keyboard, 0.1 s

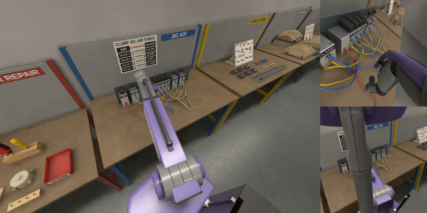R -72 632 735, -16 99 -1, 86 14 50, 11, tips 17 26 104, 17 69 106, 7 36 87, -9 31 78, -18 32 70. Base. Camera 838, 0 73 68, 100 0 0

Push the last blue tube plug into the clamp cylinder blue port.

esc
